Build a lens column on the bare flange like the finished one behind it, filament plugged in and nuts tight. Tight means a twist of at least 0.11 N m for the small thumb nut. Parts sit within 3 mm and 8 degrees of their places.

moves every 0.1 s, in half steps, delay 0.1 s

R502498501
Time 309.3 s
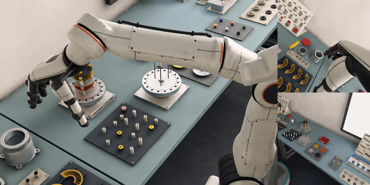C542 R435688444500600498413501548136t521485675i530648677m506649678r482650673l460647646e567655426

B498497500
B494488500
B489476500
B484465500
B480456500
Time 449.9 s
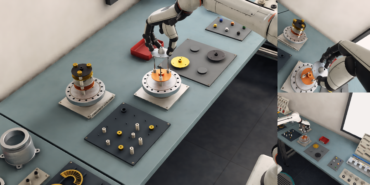C542 R506724562501600499420501560042t519535676i535606679m508591674r486560579l469560572e607672467

R498508499498496503500
hold
hold
hold
hold
R505506491500508500500
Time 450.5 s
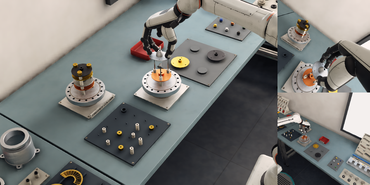C542 R505726561500600498417500556042t519535676i535606679m508591674r486560579l469560572e606672468

R506512485500516500500
R506514490500512500500
R504514498t504523494i498480497m500495500r499501500
R502510501i499490499m500493499
Rt500506499i499492499m500495500
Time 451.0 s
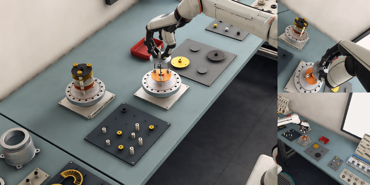C542 R506728560499600499422500563014t523554671i533588675m508591674r486560580l469560572e608672465

R501512498t500504499i500493499m500497500r500500501l501499501
Rt500500501i500496500m500499501r500500502l501499502
Rt499496502i500499501m501502502r500499503l501498503
R501510498t499492503i500502501m501503502r500499504l501498503
R502508497r500499504l501499504
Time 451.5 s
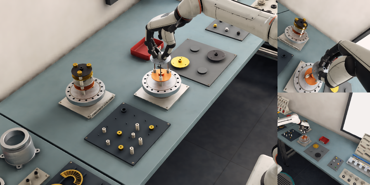C542 R506728560499600499422499563016t522551674i533586677m509590676r486560583l469558575e608672465

R501508498499496497500t500495501i500501500r500499504l501499503
R502508501498492499500t500499500i500498500m500497500r500499503l501499503
R500508500498492499500t500501500i500497500
R500508500t500503500i500497500
R498504499t500504500i500497500m500498500l500501500
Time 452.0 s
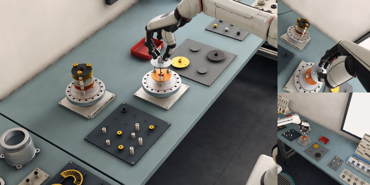C542 R506729560499600498419501559018t522548675i533584677m509589677r486558588l470556580e607672466

R499500497500502500500t500504499m500497499r500500499l500501499
R500500496500510500500t499498502i500499501m500497501r500499506l500499505
R500498496500516500500t499498502i500498501m500497501
R502498497500512500500t499500502i500497501m500497501
R504500500t500504500i500495500m500495500
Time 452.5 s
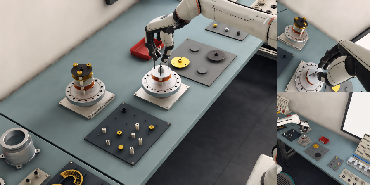C542 R505729559499600498424501565013t521548677i533581678m509585678r486557593l469555584e608672466

R506500501t500506500i500494500m500495500
Rt500505500i500494500m500495500
R502498501502490501500t500505500m500495500
R501500503500484500500t500505500m500495500
R502500501500492500500t500502499i500498499m500499499
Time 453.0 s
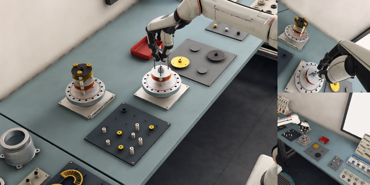C542 R506730559499600499422500562000t522556677i533573678m509577678r486557594l469555585e608672465

R499498497500504500500t501513495i499493497m499494497r500500498l501501498
Rt502524491i497489495m499489495r500500496l501501496
Rt503528488i496487494m499487494r500500496
R502500501m499490495r500500496l501501496
Rr500500496l501501496
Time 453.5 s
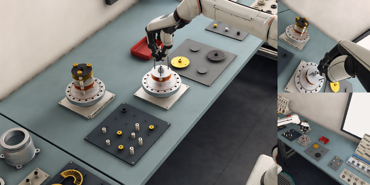C542 R506730559499600498422501562000t521562675i533572678m508572676r486557590l470556581e608672465

Rr500501496
Rr500501496l500501497
R501514498t504524490r500501496l500501497
R502542501r500501496l500501497
R499560502r499501497l500501497
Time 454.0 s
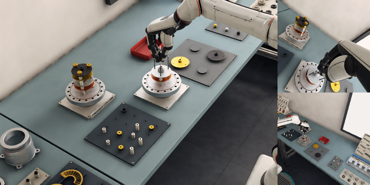C542 R506732559500600498422501562000t521562675i533572678m508572676r486558583l470558575e608672465

R497562501r499501498
R497546498t503519492i498491496m500495496r500501500
R498534499t501488502i502512502m501514503r500499505l501498504
Rt501461507i501538504m502532505r500498508l501499508
R503518499t500450509i500540502m502541508r500499508l501497510
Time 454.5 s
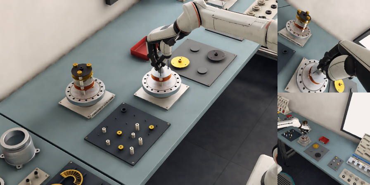C542 R505741560499600499422500562000t523576668i536577678m507569670r486558584l469557576e608672466

Rt497456508m502536506r500500508l501498507
Rt498474501i498510498m501523500r500500503
Rr500500503
Rm500505500
Rm500497500
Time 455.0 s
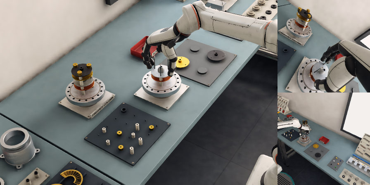C542 R505743560499600498422501562073t521521677i533613678m509618677r486557593l470555584e607672466

R500478500m500495500
R500446500
R500420500
R500414500
R502430501
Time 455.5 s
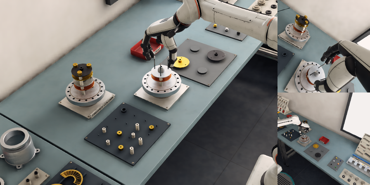C542 R505731560499600499422500562073t521519677i533613678m509613677r486557594l470555584e608672466

R502468501
R502494501
hold
hold
Rt500499500i500502501m500499500
Rt500492501i498511502m499486496
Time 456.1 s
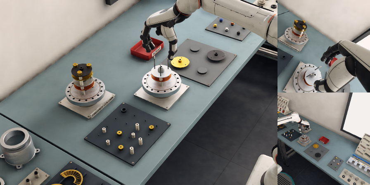C542 R505724560499600498422501562073t521519677i533613678m509613677r486557594l470555584e607672466

Rt500480501i493523501m498459471
Rt501473500i492524499m499453443
Rt501477498i492521497m501472446
Rt500486497i494512497m502491468
Ri497506498m501499485
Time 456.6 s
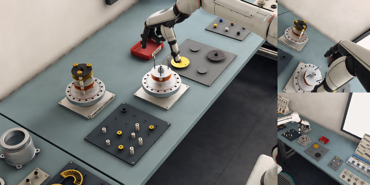C542 R505724560499600498422501562091t522491677i525643678m508563622r486557594l470555584e607672466

Rt500497499m500499492
Rm500500495
hold
hold
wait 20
R494480483496500502500t500509501i500489502
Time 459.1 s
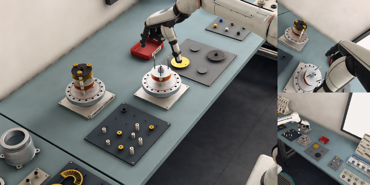C542 R505724560499600498422501562099t521485675i522649676m509562605r486557594l470555584e607672466

R487466463493498505500t500515501i500484502
R479484435490498510500t500516501i500484501
R473518418487498511500t500514500i500488500
R470548412486496513500t500514500i500488500
R472560420486496513500t500514500i500488500
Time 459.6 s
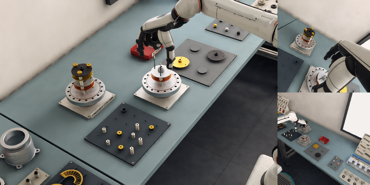C542 R500724545493599490421500561067t522506676i522627678m509562605r486557594l470555584e610672463

R472568420483496513500t500513500i500488500
R470568419483496513500t500511500i500488500
R467572417483498513500t500510500i500488500
R466570421483498513500t500509500i500488500
R468574427483496513500t500509500i500488500
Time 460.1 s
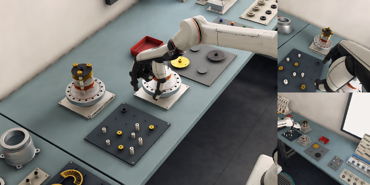C542 R491743522483595476419500558038t522525676i522606678m509562605r486557594l470555584e616672459

R470578435484496512500t500509500i500488500
R480572459487498511500t500510500i500490500
R493558484491500508500t500510500i500495500
R501534498t500501499i500496499r500500499
Rt500510498i501486497m500500497r500500497l501501498
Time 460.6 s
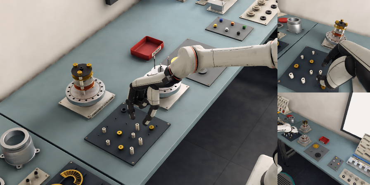C542 R485761509476590465417500556016t522540677i522592678m509562605r486557594l470555584e614672460

R502500501499500502500t499503500i499499500m500500501r499500500l501500500
Rt499501501m500500501r500500501l500500501
Rt500501500i500501500m500500501r500500501l500500501
R500500500t500500501i500502500
R496512500
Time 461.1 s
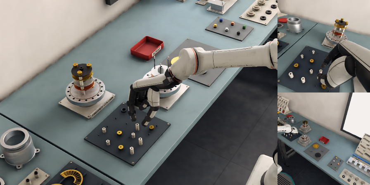C542 R485761509475590464417500556011t521543676i522588678m509562605r486557594l470556584e614672461

R490526501
R491530504
R497524505t500505500i499499501
R502514504t500507500i500497501
R504506500t500507499i500495500
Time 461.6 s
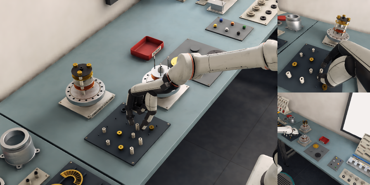C542 R483767510476590464417500556010t521544677i522589678m509562605r486557594l470556584e610672463

R503502499t500506500i501493500m500500501
Rt500505500i501494500
Rt500504500i501494500
Rt500502499i500498499
Rt501506498i501495498m500500498r500500499l500500499
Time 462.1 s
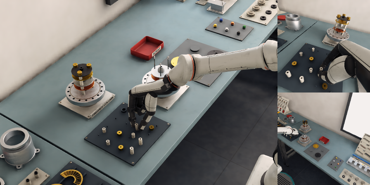C542 R483768510475590464417500556000t521552677i523581679m509562606r486557594l470556584e610672463

Rt501509497i501491497m500499495r500500496l500500496
Rt501511497i502489497r500500496l501501496
R500494500m500500495r500500496l501501496
R500490500m500500495r500500496l501501497
R502486501i501491497m500500495r500501496l501501497
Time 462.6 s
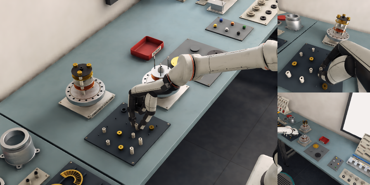C542 R483767510475590464417500556000t521553677i523580678m509561599r486557588l470557579e610672463

R502482501m500500496r500501496l500501497
R502464504500494500500m500500496r500501496l500501497
R504442509500488500500m500500496r499501496l500501497
R510428531500480500500m500500496r499501496l500501497
R515424555498472499500
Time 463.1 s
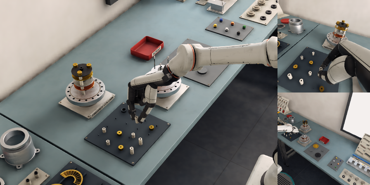C542 R484758511477590463414499551000t521553677i523580678m509562592r486559582l469559574e612672462

R520428574498468499500m500502498r500502498
R525436581498468499500
R524438583498468499500
R522438586498468499500
R522438586498468499500t501508497i501493497m500500499r499501499
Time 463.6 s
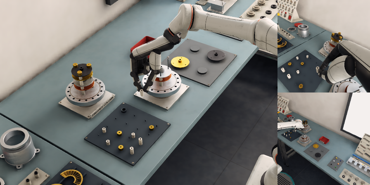C542 R489739531489590459403500525000t522558676i523575677m510564590r486560580l469559573e602673472

R523440585498470499500i501494498
R522444579498470499500t499498501i499503501m499498516r500497514l501496512
R520448578498472499500t500500502i500501502
R520464571498476499500t500501501i500499501
R520478566498478499500t500503500i500496500r500500503
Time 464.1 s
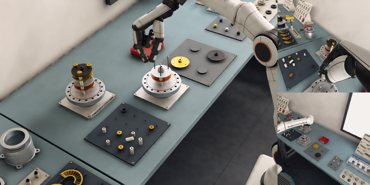C542 R494724552500590457400500499000t521557677i523577678m509561604r486557592l470555584e589681494

R517486563498478499500t500504499i500496499m500501500
R514504549498480499500t500508498i501493498m500500496r500500497l500501497
R512528536498482499500t501511496i502489496m500499495r500500496l501501496
R508532518498488499500m500500495r500500496
R503516506t501510497m500500495r500500496l501501496
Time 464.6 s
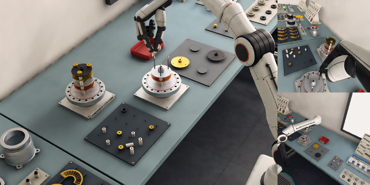C542 R498726565508590458402500481000t521559676i523575678m509561601r486557590l470556581e580695514

R503500499500498500500m500500496r500500496
Rm500500496r500501496l501501497
Rl500500498
R498488487500504500500t501507497i501493497
R494468469500510500500t501497499i500503499m500500503r500500503l501500502
